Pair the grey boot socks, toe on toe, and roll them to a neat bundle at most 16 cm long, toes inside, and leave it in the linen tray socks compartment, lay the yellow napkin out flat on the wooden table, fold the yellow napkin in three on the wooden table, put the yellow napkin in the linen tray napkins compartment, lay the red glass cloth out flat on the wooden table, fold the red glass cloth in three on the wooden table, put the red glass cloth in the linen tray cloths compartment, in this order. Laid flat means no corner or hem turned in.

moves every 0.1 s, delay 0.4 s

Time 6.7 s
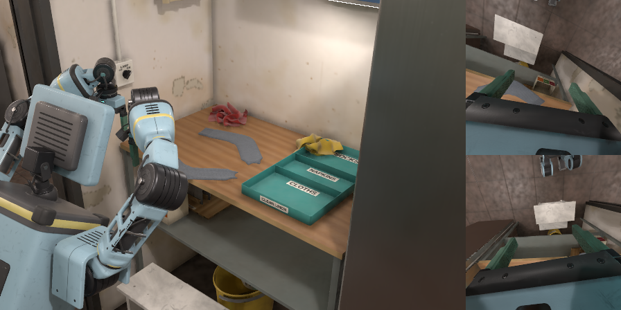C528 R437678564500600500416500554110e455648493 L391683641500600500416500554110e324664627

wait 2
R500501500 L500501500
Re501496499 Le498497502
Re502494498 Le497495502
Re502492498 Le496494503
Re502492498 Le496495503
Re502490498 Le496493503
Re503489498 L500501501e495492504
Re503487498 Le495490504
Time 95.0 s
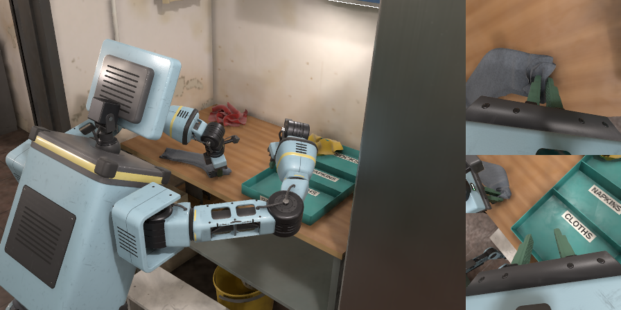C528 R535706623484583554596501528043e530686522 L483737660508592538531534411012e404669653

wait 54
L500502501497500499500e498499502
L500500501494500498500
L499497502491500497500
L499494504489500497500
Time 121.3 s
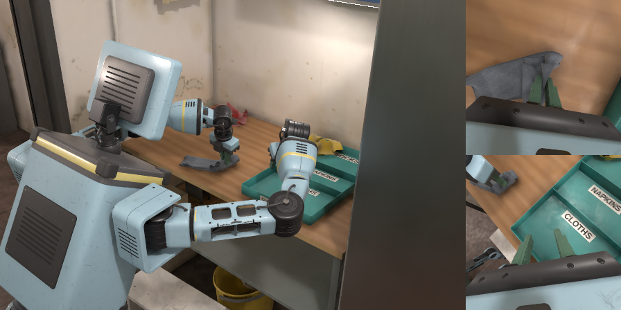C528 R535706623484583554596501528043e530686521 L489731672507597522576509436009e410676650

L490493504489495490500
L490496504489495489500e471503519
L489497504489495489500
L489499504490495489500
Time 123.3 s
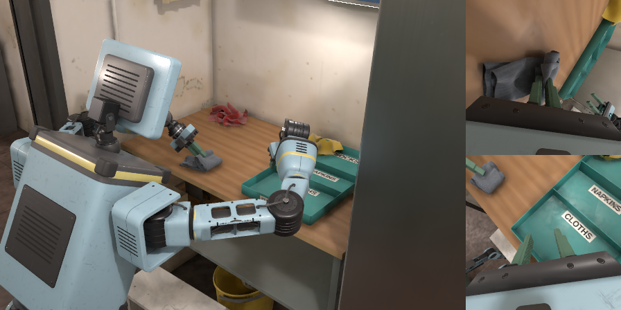C528 R535707623484583554596501528043e530685521 L467731680571566476564425482008e353696676

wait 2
L498502500500500501500
L496504500500501503500
L496505501500501503500
L496505501500501503509
L498503500
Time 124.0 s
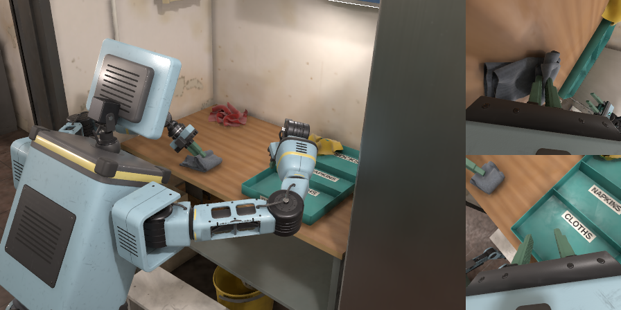C528 R535707623484583554596501528043e530685521 L467731681571566476564425483008e353696676

L501499499500500501514
L502498499500500501505
L502498500
L502499500500500500497
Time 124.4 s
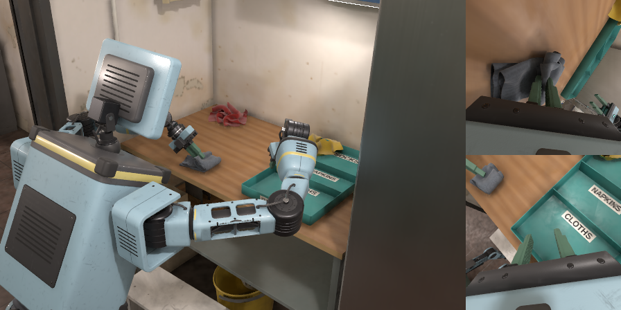C528 R535707623484583554596501528043e530685521 L465733681568569475566428482010e353696676

L502498500500500500507
hold
hold
L497498501501500502500
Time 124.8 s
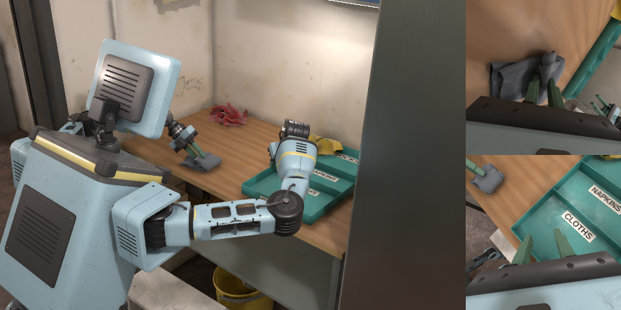C528 R535707623484583554596501528043e530685521 L466732681567570475567428482015e354695676

L493495503502500504500
L490492504504500507500
L489491503505500510500
L493490502506500512500
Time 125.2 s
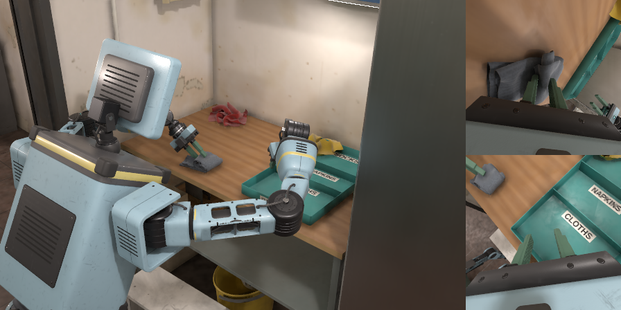C528 R535707623484583554596501528043e530685521 L466731681567570475567428482022e354695676

L496490501506500513503
L499490501507500513500
L500490500507500513507
L501491499507500513500
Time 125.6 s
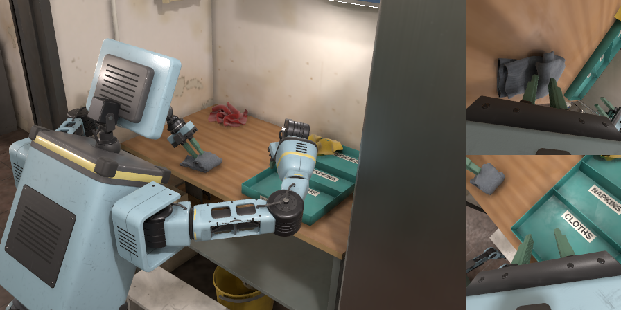C528 R535707623484583554596501528043e530685521 L462728682560577479574436478022e354690677

L502492499507500513514
L503492499508500513500
L504492498508500513509
L505493497507500513500
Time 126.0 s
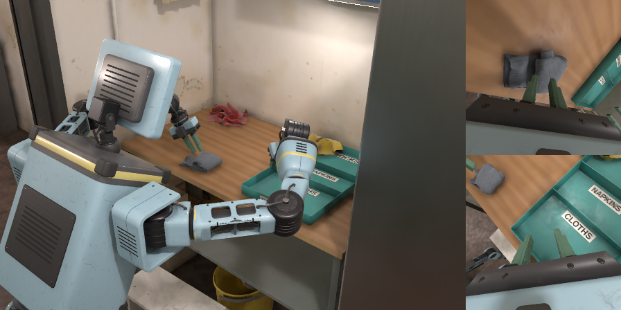C528 R535707623484583554596501528043e530685521 L462724682544589487585454473022e362681675

L506494497507501513510
L508495496507501513500
L509495495507500512510
L510496495507500511500
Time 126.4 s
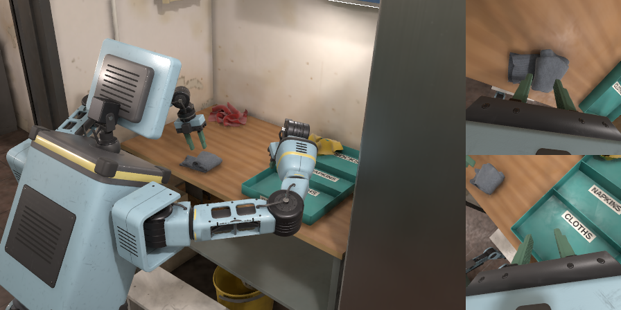C528 R535707623484583554596501528043e530685521 L462721682528596496591472469043e373674672

L511497495506500510505
L510499495505500508500
L507500496504500506500
hold
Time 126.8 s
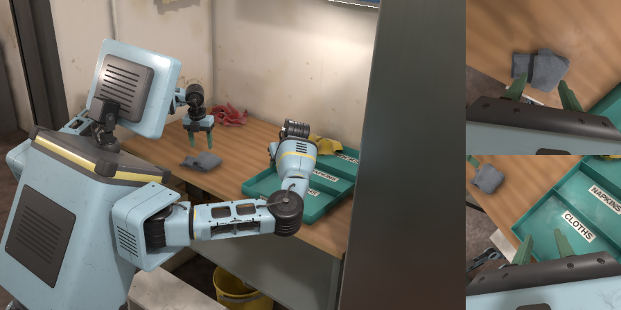C528 R535707623484583554596501528043e530685521 L466718680506600507594496467066e386669666

L501500500
hold
hold
L503501497500502501503
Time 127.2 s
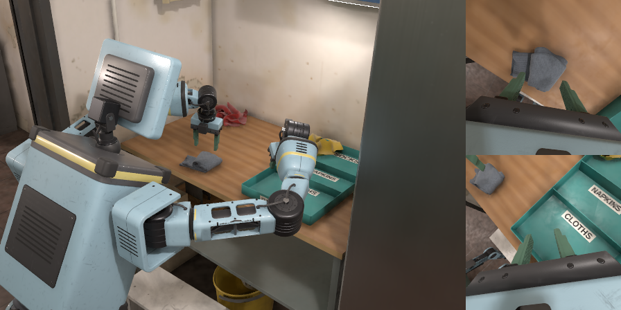C528 R535707623484583554596501528043e530685521 L470717678494599515594511467071e397668658

L505503495501504502493
L507506493501507503500
L509508492501509504493
L509511491502511505500
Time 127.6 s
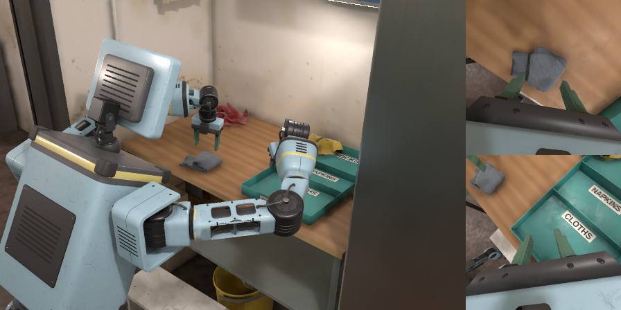C528 R535707623484583554596501528043e530685521 L470717678493599515594511467071e398668658

L508512492503512506500
L506513494503512506500
L504515496502511505500
L501518499501508503500
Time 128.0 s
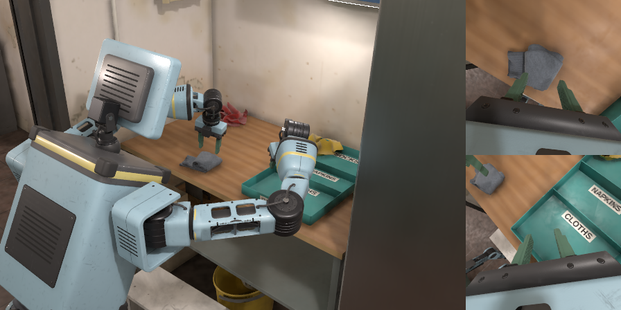C528 R535707623484583554596501528043e530685521 L473720675490598517589516458060e402669655

L498519501501504501503
L496518502
L496516503
L497512503500500500495
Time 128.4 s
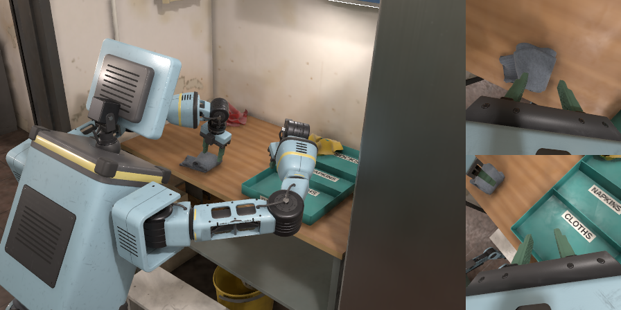C528 R535707623484583554596501528043e530685521 L476726672485596523579525444060e407672651

L497509503500500500488
L497505502
L497503502499500500493
L497502502
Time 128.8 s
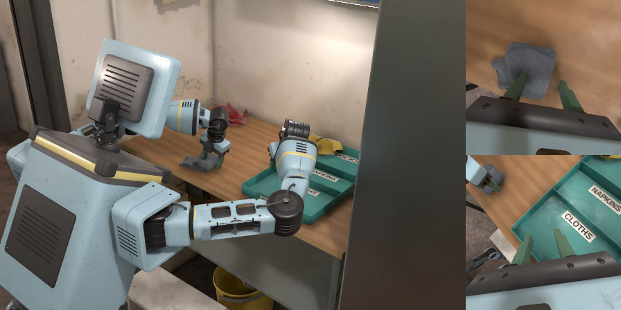C528 R535707623484583554596501528043e530685521 L475733673485596524577526441063e406676653

L497502502500500500493
L497502503
L497503503500500500490e498498502
L497503503
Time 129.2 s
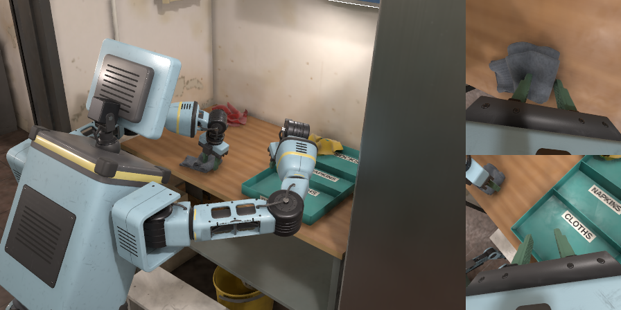C528 R535706623484583554596501528043e530685521 L474736674485596524577527441045e405677654

L498503502499500500494
L497503502
L497505502499500500490
L497505503500500500490
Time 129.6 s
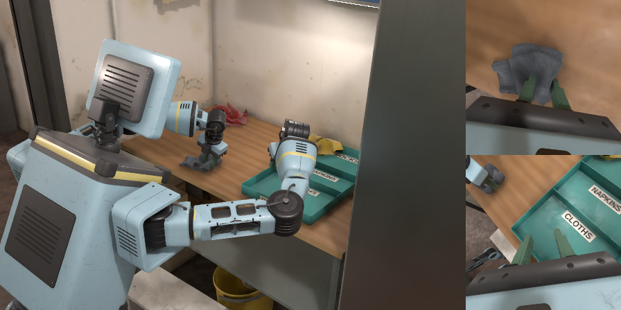C528 R535707623484583554596501528043e530685521 L472736675485596525577527442028e404676655

L497505503500500500492
L497505503499500500492
L497506502499500500494
L498506502499500500494
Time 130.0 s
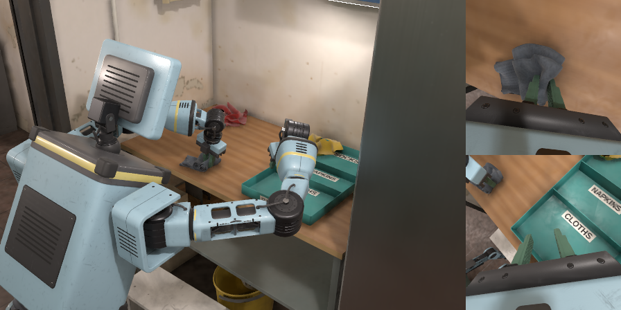C528 R535706623484582554596501528043e530686521 L471735676485596524577527442018e403675656

L498506501500500501494
L498506501
hold
hold
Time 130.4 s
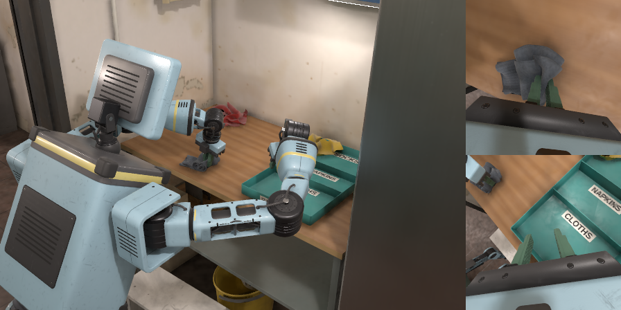C528 R535706623484582554596501528043e530686521 L470735676486596524577526441011e402675657

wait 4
L501505500499500500500
L505503499500500499500
L509501496500500498500
L513500494501501497500
L516499493501501496500
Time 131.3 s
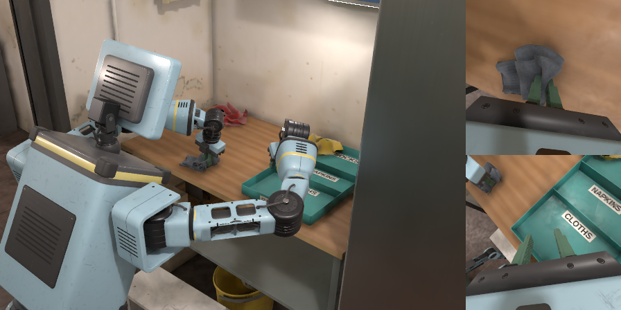C528 R535706623484582554596501528043e530686521 L470735677485596525577527441011e402675657

L517498492501501496500
L517499492500501497500
L517499492500500497500
L516498493499500496500
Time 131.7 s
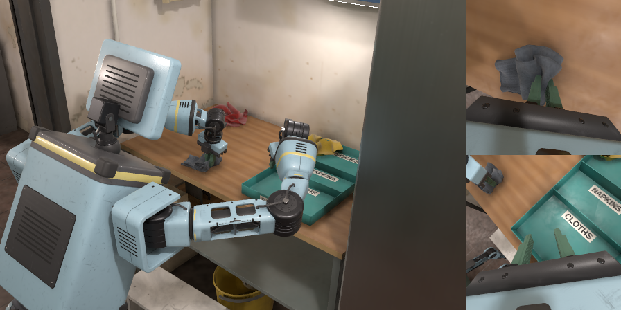C528 R535706623484583554596501528043e530686521 L473735675488596526577525441011e404675655

L514496495497500494500
L507493498494498492500
L500490501492497490500
L496488503491496489500
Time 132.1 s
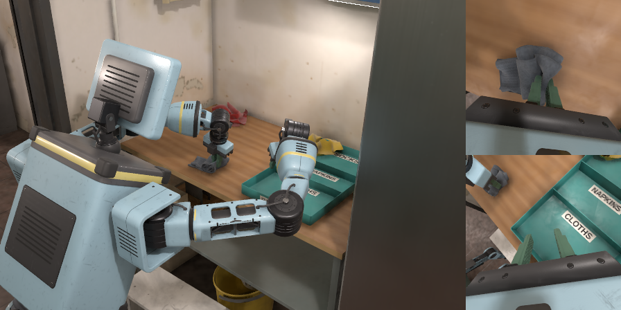C528 R535706623484583554596501528043e530686521 L480734672492596526577523441011e408676651

L494487504490496489500
L494489504490496489500
L494491503491496489500
L493493503491495489500
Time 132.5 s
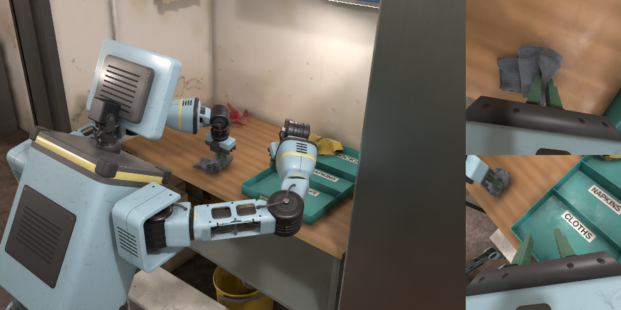C528 R535707623484583554596501528043e530686521 L484731671503598519581509442010e405675654

L493494504490495489500
L492496504490496489500
L491497503491496489500
L491498503491495489500
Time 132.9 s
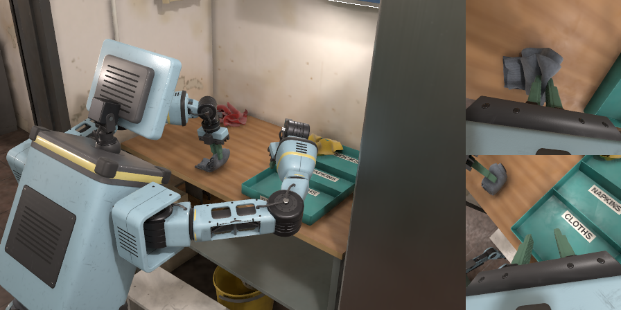C528 R535706623484582554596501528043e530686521 L482726672517598507584490446010e394675662

L491500504491495489500
L490502504491495489500e470511511
L489503504491495489500
L489503504491495488500
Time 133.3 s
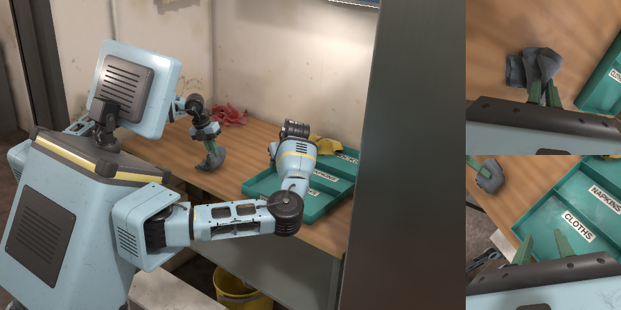C528 R535707623484583554596501528043e530686521 L478724674535594495583466456010e382678669

L489506504491496488500
L489507504492496490500
L489509504492497492500
L491510503493498493500
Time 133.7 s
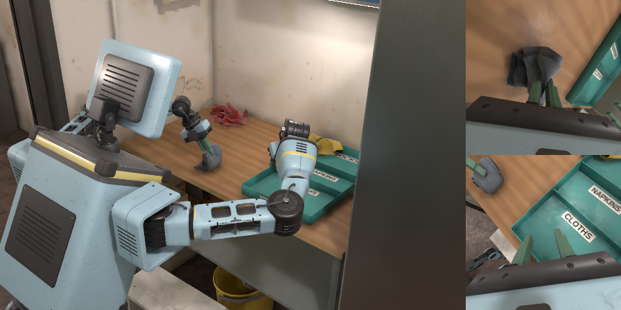C528 R535706623484582554596501528043e530685521 L474724676551585486579448468010e369683674

L493510503495498494500
L494509502496498496500
L496507501497499497500
hold
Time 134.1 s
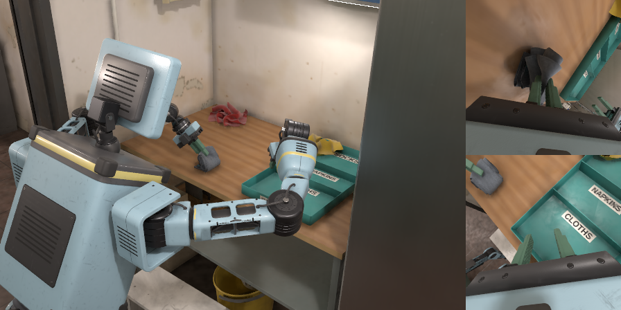C528 R535707623484583554596501528043e530685521 L469727677563575481572434478010e358691676

hold
hold
hold
L498505500500499503500
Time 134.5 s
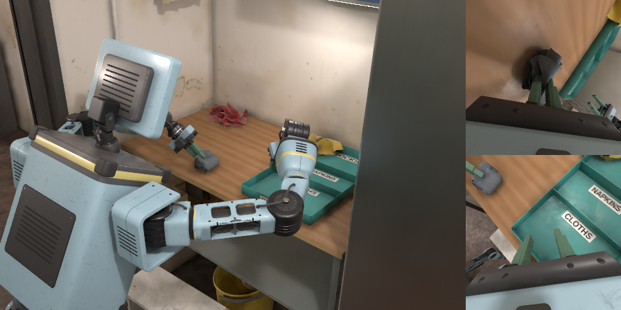C528 R535707623484583554596501528043e530685521 L466730678569569477567428485010e352695676

L497508500501499506508
L498505500501500505500
L500501500500500502515
L502500500500500501506
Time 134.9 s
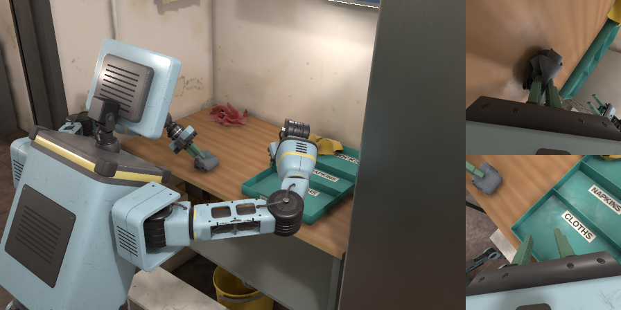C528 R535707623484583554596501528043e530685521 L466731678569568477567427485010e352696676

L503499500
L503498499500500500497
L502498499
hold
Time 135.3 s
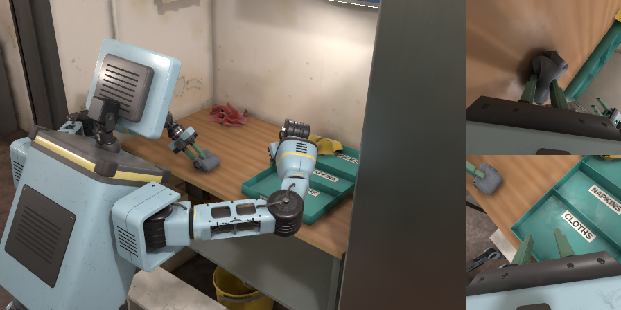C528 R535707623484583554596501528043e530685521 L465733678566572478571431485027e353695676

L500499501
L497497502501500502500
L493494503502500505503
L490490504504500508500
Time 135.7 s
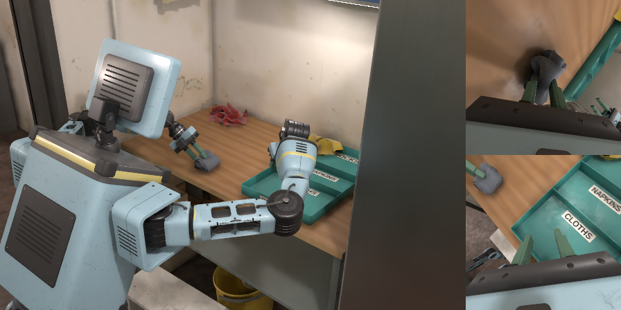C528 R535707623484583554596501528043e530685521 L466732678566572478571431485024e354694676

L488488504505501511500
L491486503506501512500
L495487502508500512509
L498488500510500511500
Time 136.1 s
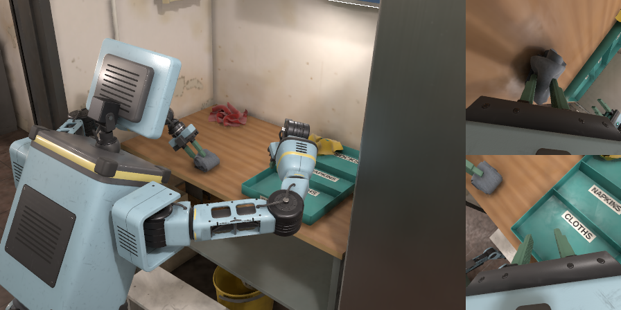C528 R535707623484583554596501528043e530685521 L465730679563575479573434484027e354692676

L500489500511501511512
L501490499512502511500
Re500501500 L502490498512501510516e519478493
L504491496511501510500
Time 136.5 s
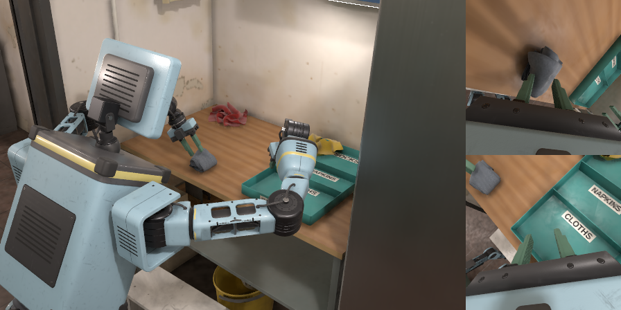C528 R535707623484583554596501528043e530685521 L461724680548587487584451477036e358684676

L505491495511501510521
L507492494512501510500
L508494493512501510522
L510496492510501509500
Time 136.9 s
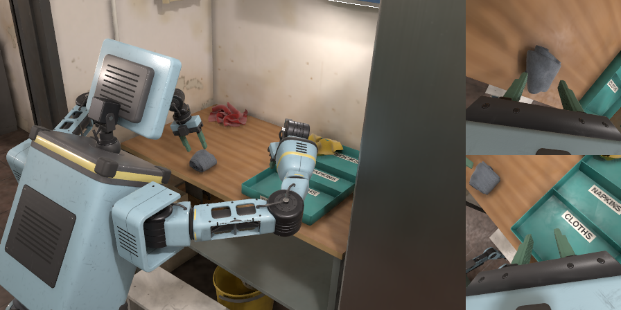C528 R535707623484583554596501528043e530685521 L461720679535594501589467469062e365675674

L510497491509501507511
L508498493507501505500
L506499495504501504500
L503500497502500502500
